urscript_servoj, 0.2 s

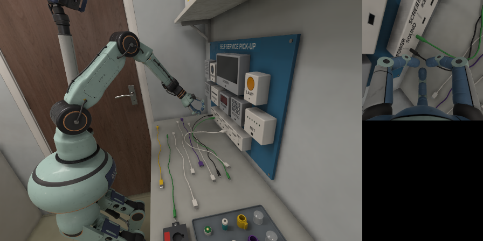R joints -36 36 95 103 -40 105, 574 257 144, 65 -22 -73, -74 5 -67, 15, tips 0 -15 132, 13 8 133, -14 8 133. Torso joints 255. Base. Camera 319 -678 539, 12 90 -42, 98 -17 -9
servoj([-0.6239, 0.6368, 1.6634, 1.7965, -0.6914, 1.8255])
rq_move(228)
set_thumb([0.000, -0.015, 0.132])
set_index([0.013, 0.008, 0.133])
set_middle([-0.014, 0.008, 0.133])
set_torso([0.255])
set_base([0.000, 0.000, 0.0000])

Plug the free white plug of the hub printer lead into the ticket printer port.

servoj([-0.6239, 0.6374, 1.6622, 1.7983, -0.6916, 1.8234])
rq_move(242)
set_thumb([0.000, -0.011, 0.136])
set_index([0.010, 0.006, 0.134])
set_middle([-0.010, 0.006, 0.134])
set_base([0.000, 0.000, -0.0004])
